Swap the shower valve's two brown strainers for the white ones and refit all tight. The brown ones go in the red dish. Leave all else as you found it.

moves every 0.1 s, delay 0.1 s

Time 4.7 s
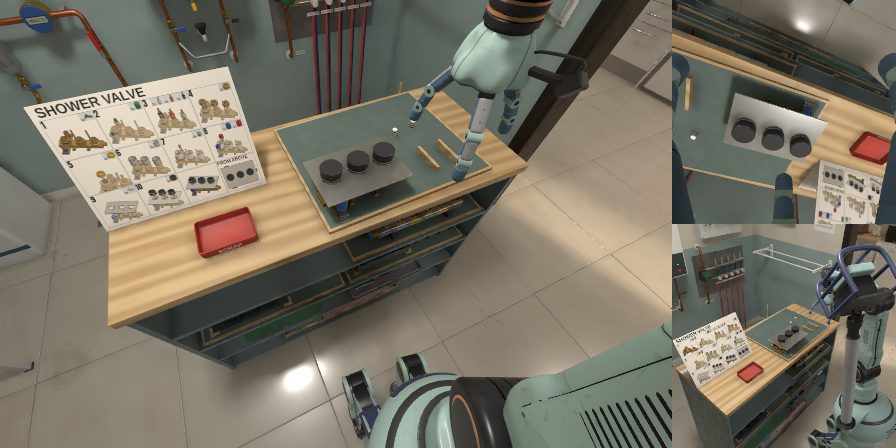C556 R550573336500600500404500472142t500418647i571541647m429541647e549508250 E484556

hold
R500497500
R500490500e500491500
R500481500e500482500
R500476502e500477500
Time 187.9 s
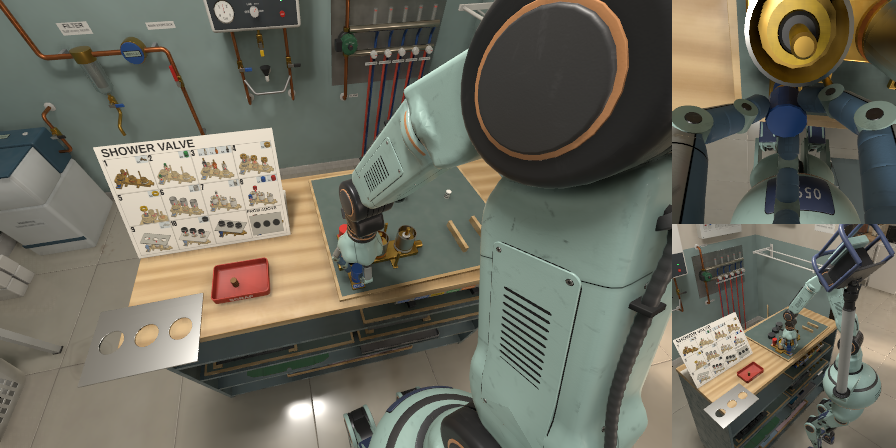C552 R515652331500600499598500481028t500479646i524507646m485514646e537520285 E483552

Rt500497499i503503500
R500500500i501501500
Rt500498500m498500500
R500499500t500498501i499502501m496500501
R500491500t500498501i499503501m496499501
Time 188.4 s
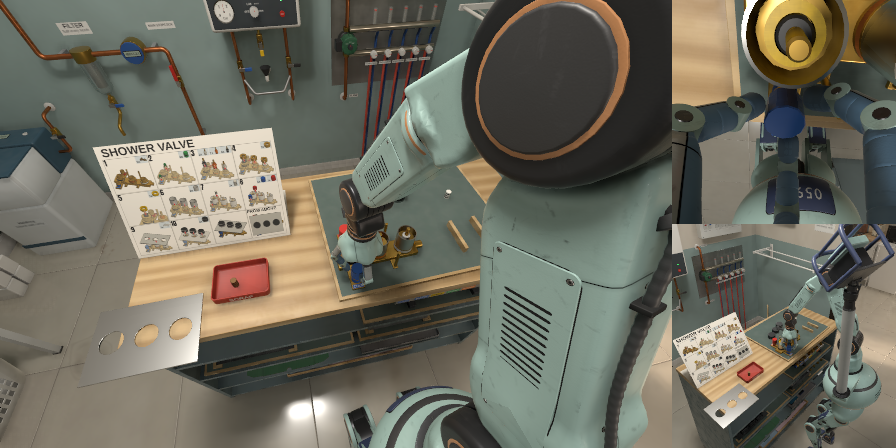C552 R515652331500600500598500480035t500475646i526510646m481515645e537520285 E483552

R500481500i499503501m496499501
R499469500t500499500i499502500
R498462504500498500500t500499500
R495467521500490500500m499500500
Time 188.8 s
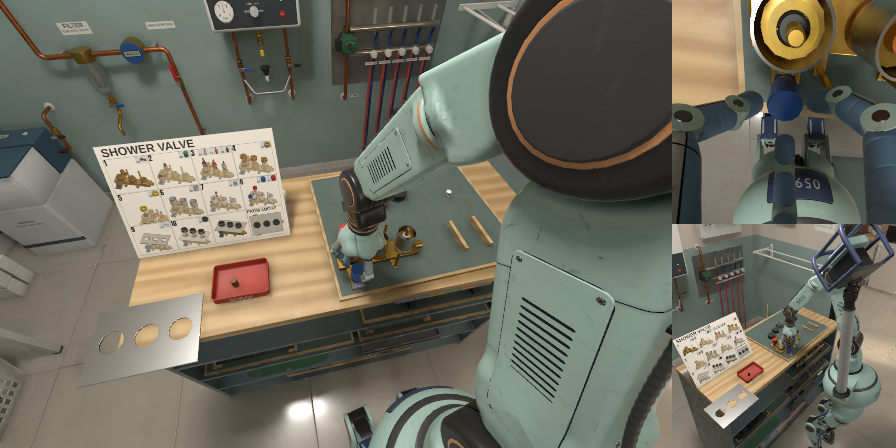C552 R515644331500600500598500480038t500473646i525513647m477514646e539517279 E483552

R490476539499481500500i500501500
R487488551499475500500
R486499552500474500500
R488511545500478500500
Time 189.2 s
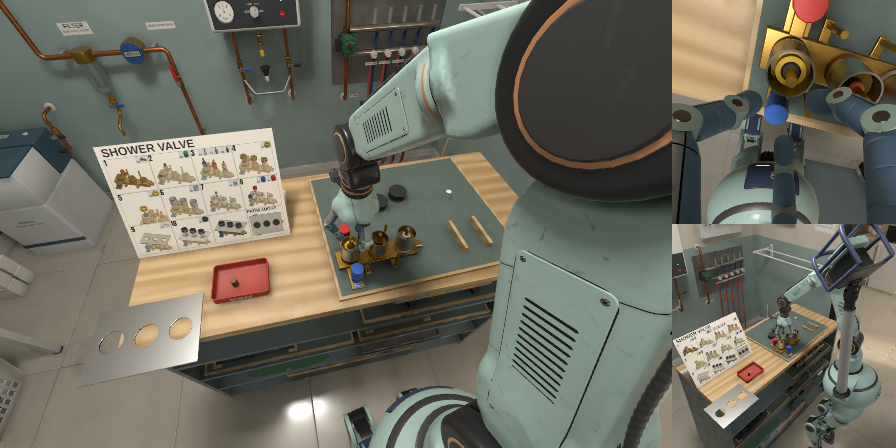C552 R511633345500600499600500504039t500472646i524514647m476514646e538518283 E483552

R492521531501484500500
R496523516501491500500
R499519505
R500511500
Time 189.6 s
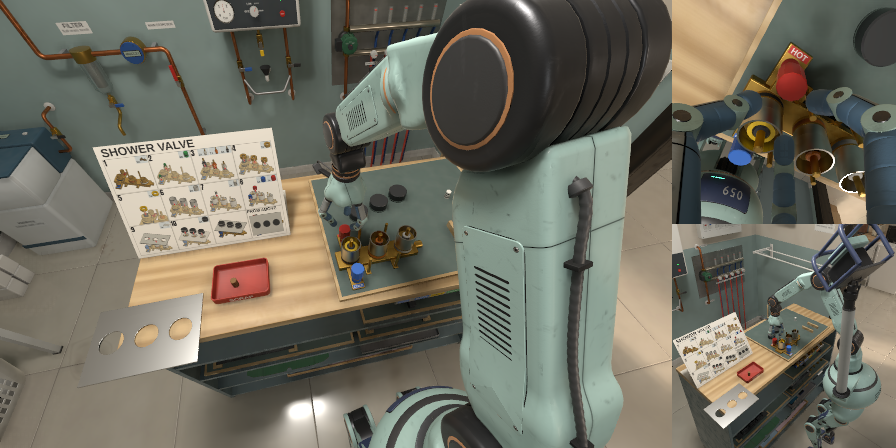C552 R508640359501600499596500529039t500472646i524514647m476514646e534526296 E483552

hold
R500501500
hold
R501502500
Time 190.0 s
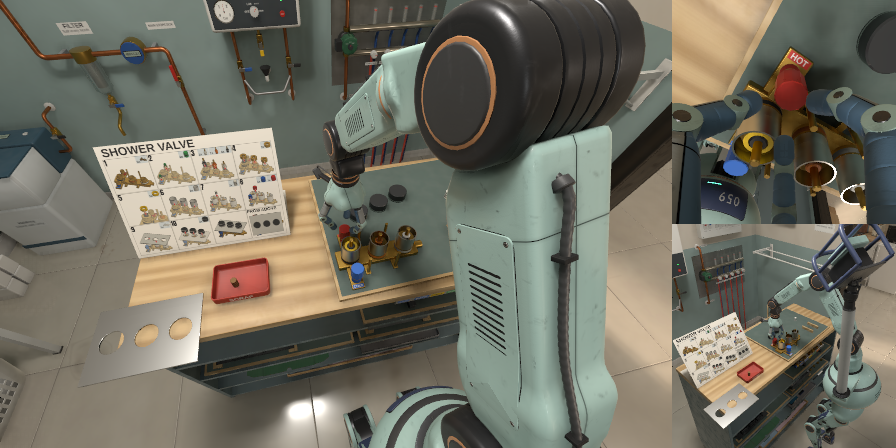C552 R507643360501600499596500529039t500472646i524514647m476514646e533527297 E483552

R502509502
R502517504
R501521504
R501520502
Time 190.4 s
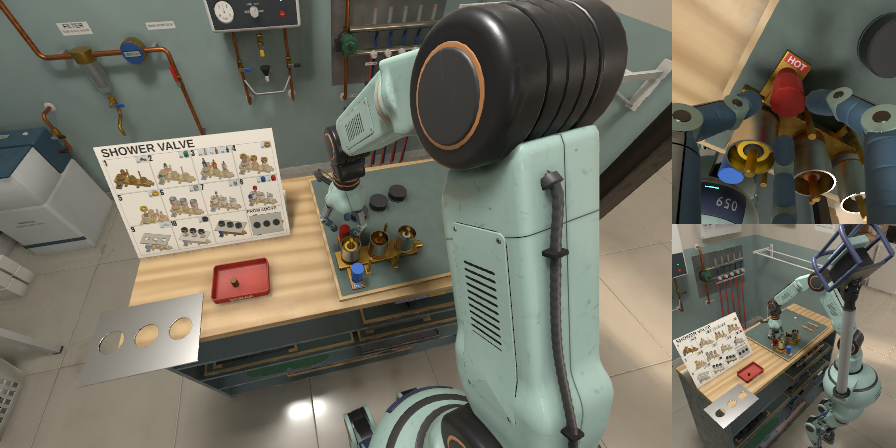C552 R508647361501600499596500529039t500472646i524514647m476514646e532529300 E483552

R500513500
hold
hold
Rt500505500i495497500m504498500
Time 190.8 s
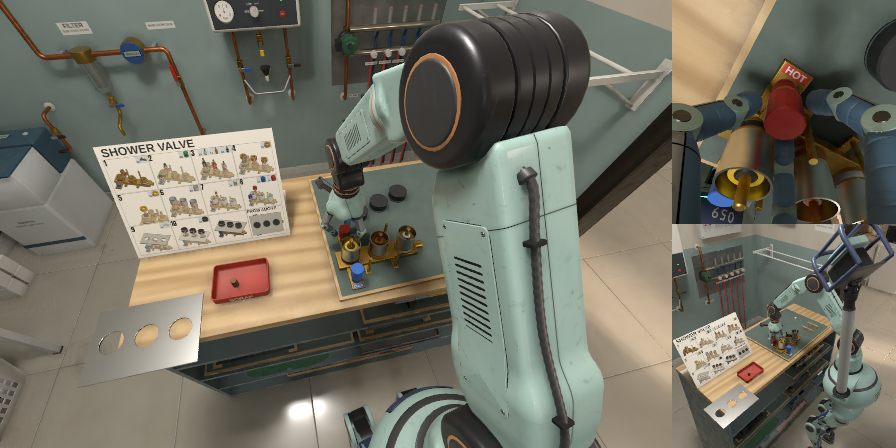C552 R508653361501600499596500529039t500472646i524514647m476514646e531531302 E483552

hold
Rt500505500m504498500
Rt500505500i499500500m504497500
Rt500500501m504497500
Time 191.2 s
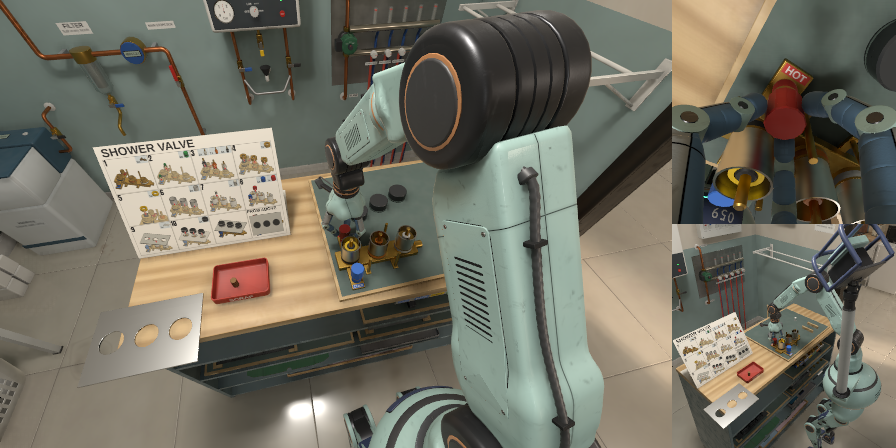C552 R508652361501600499596500529031t500477647i521512647m480512646e531531302 E483552

Rt500499500m504497500
Rt500507497i491495496m507496497
Rt500520491i477486487m521488487
Rt500526487i469482480m528484480
Rt500524487
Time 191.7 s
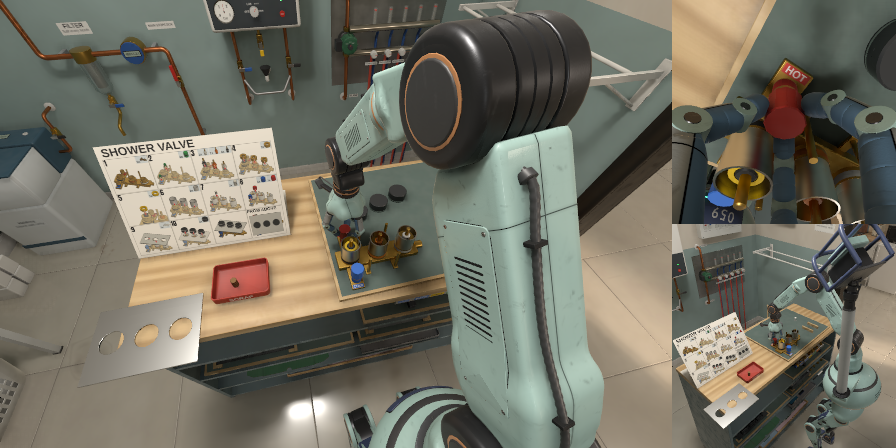C552 R508653361501600499596500529026t500480646i520512646m483510646e531531302 E483552

hold
Ri471482481
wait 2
R500499500500497500500
R500499500500495500500
R501499500500494500500
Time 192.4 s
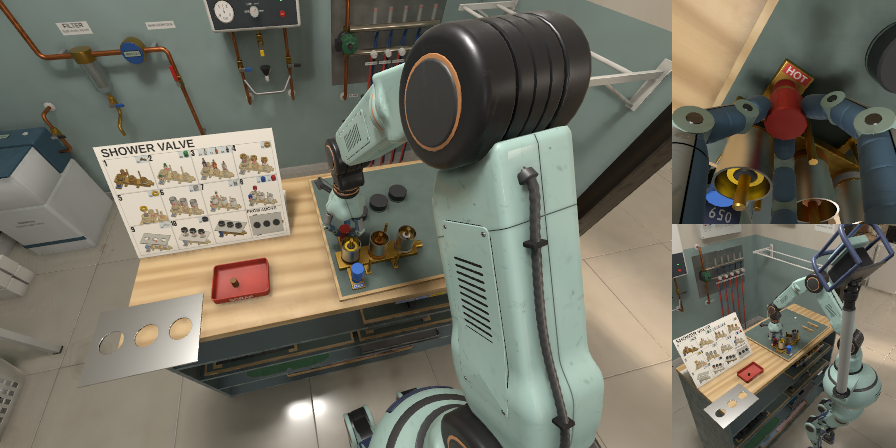C552 R508653361500600499594500533025t500480646i519512646m483510646e531531302 E483552

R501499500500493500500
R500499500500493500500i472481480m528485480
R500499500500493500500t500526485i469479477m532483477
R501499500500493500500t500529482i466477472m535482472
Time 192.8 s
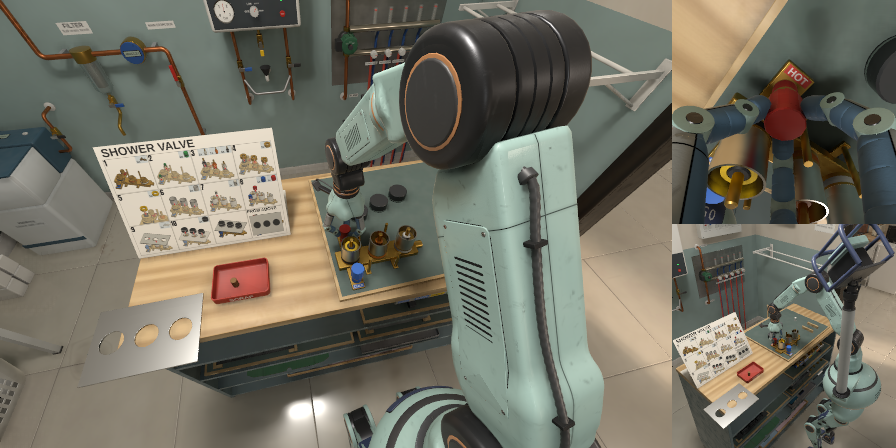C552 R508653361500600500591500541025t500480646i518513646m483509646e531531302 E483552

R501499500500493500500t500531480i464476469m538481469
R500499499500494500500i465475470m538482469
R501499499500494500500i466475470m539483469
R501499499500493500500i467474470
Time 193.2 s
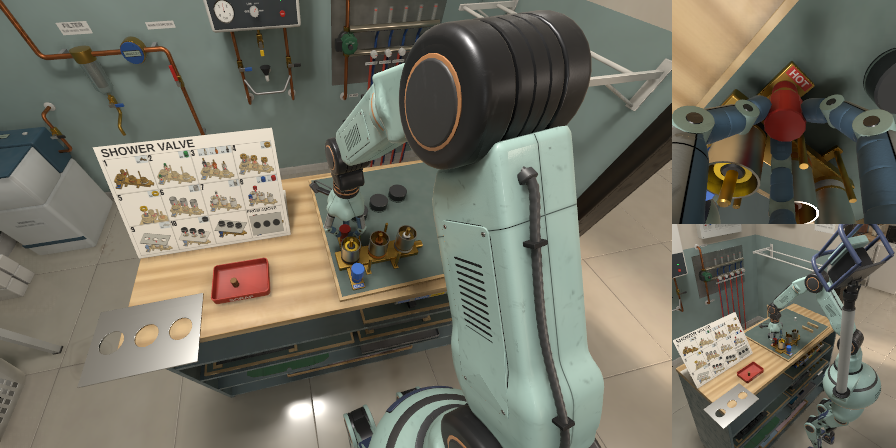C552 R508653361500600500587500549024t500481646i516514646m482507646e532531302 E483552

R501499499500492500500
R501499499500492500500i468473471m540485470
R501499499500493500500
R501499499500493500500i469471471m541487470
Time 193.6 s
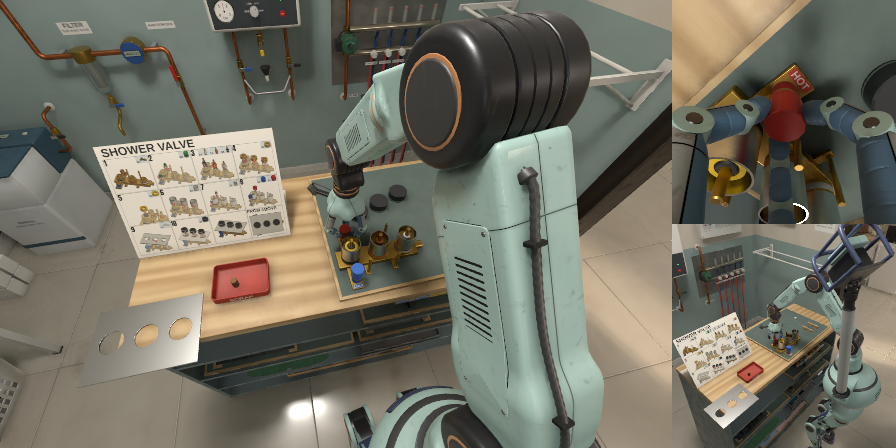C552 R508653361500600500582500558024t500481646i515515645m481506646e532531302 E483552

R501499499500493500500
R501499499500495500500t499530481i470470471
hold
Rt499531480i470469470m541488469
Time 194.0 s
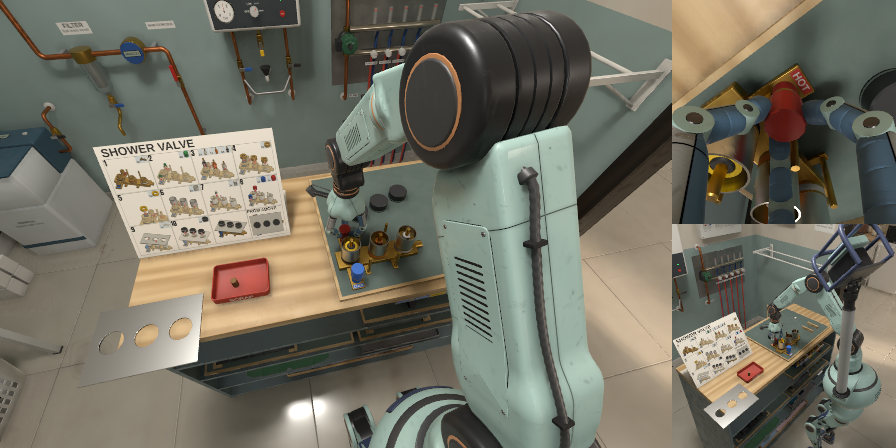C552 R508653361500600500577500563024t500481646i515514645m481507646e532531302 E483552

hold
hold
Rt499517492i481484488m523491488
Rt500499500i499500500m500499500
Rt500496501i502503501m496501501
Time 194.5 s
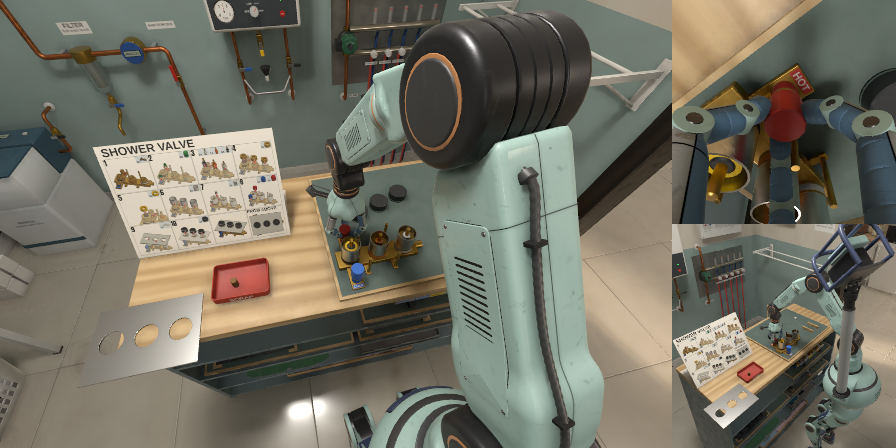C552 R508653361500600500577500563020t500482645i515512645m484507645e532531302 E483552

Rt500495500i503503500m495502500
Rt500494500i505502500m494504500
Rt500494500i506501500m495506500
Ri506499500
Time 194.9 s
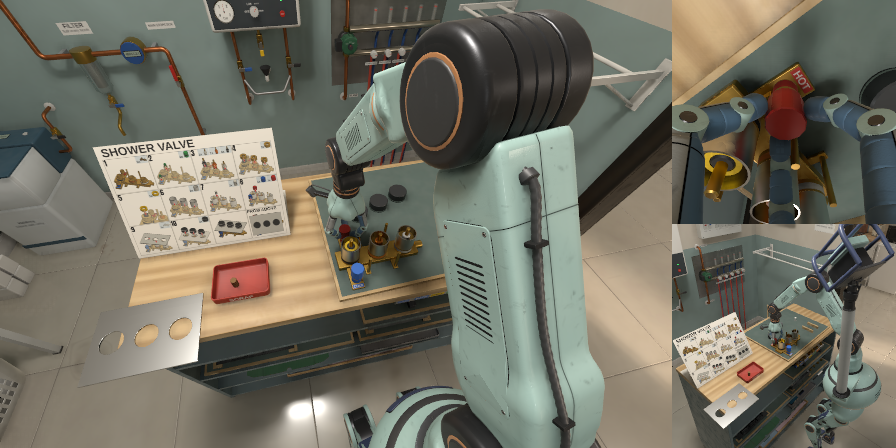C552 R508652361500600500577500564032t500476646i519516646m478509646e532531302 E483552

Ri503499500m499503500
R500500500500506500500i501499500
R500500500500517500500m501502501
R500500500500524500500m501501501
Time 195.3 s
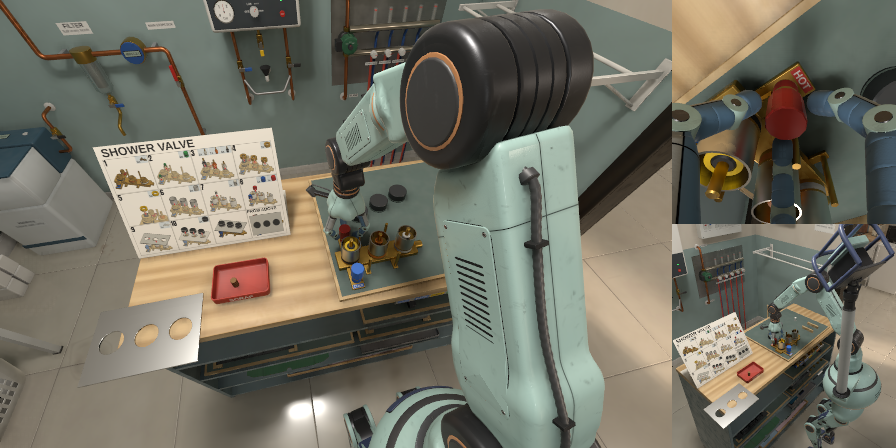C552 R508652361500600500579500561040t500472646i524515646m475513646e532531302 E483552

R500500500500526500500i500499500
R500500500500520500500
R500500500500510500500
hold
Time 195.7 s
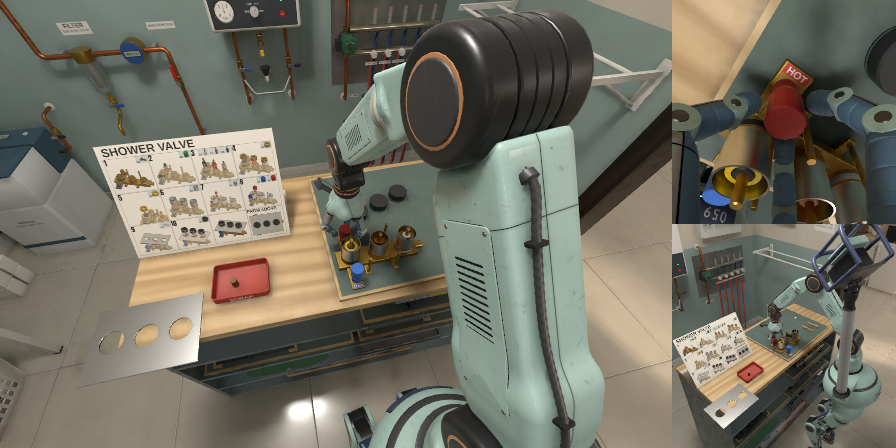C552 R508652361500600500595500531040t500472646i524514646m476514647e532531302 E483552

hold
Rt500504501i497498501m505497500
hold
Rt500504500i496498500m505497499
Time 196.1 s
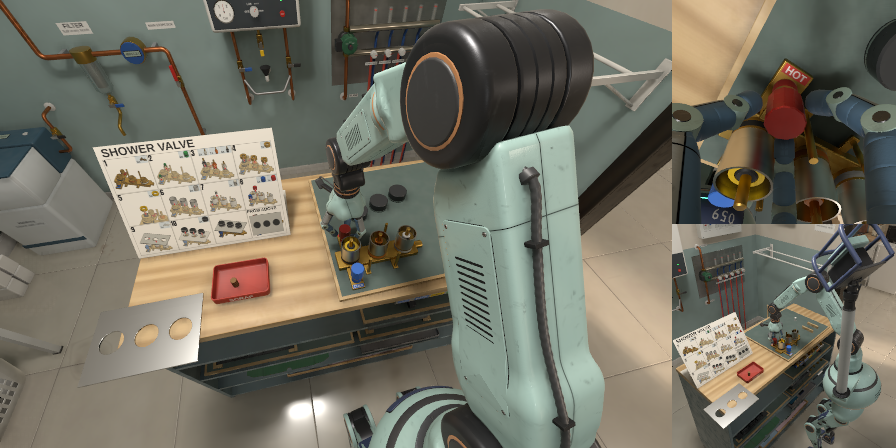C552 R508652361500600500596500529036t500474647i523513647m478513647e532531302 E483552

Rt500506500i495497500m505497500
Rt500506500i495497500m505497500
Rt500501500i499500500
Rt500512494i484491491m515491491
Rt500523487i470483480m528484480
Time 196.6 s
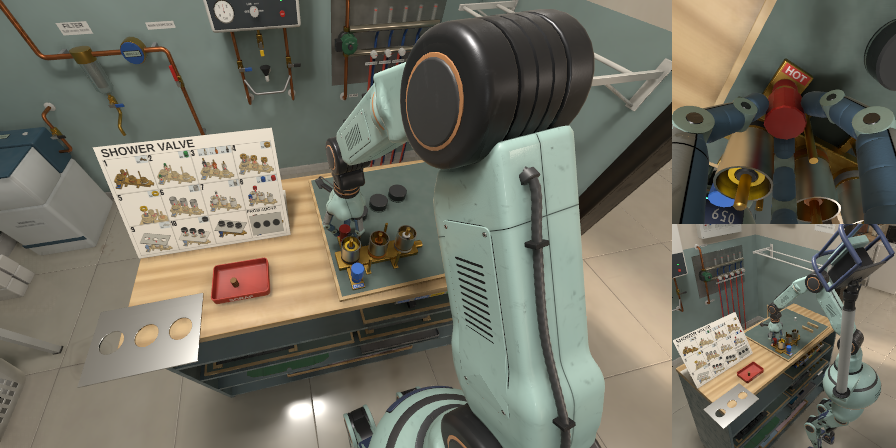C552 R508652361500600500596500529029t500478648i521512648m482511648e532531302 E483552

Rt500524487i470482479m528484479
Rm527485481
R500499501t500524487i469481478m528484479
R500499501500498500500t500528483i464478472m533482473
R500499501500496500500t500531480i462477468m536480469
